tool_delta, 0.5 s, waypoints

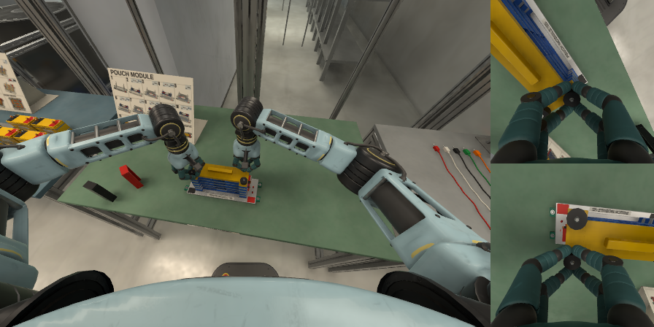R 5 482 336, 0 100 0, -100 0 6, 0, tips 19 -8 130, 19 7 130, -19 8 130, -19 -7 130. L -186 483 305, 0 100 0, -70 0 -72, 0, tips 19 7 130, 19 -9 131, -19 -5 129, -19 9 131. Base. Head 0 54. Camera 623, 0 82 58, 100 0 0

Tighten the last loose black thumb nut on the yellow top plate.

R500499500500500501512t499494501i500507501m500506501r500493501 L502500500500500501512t499507501i500494500m500491502r500505500 B500500500
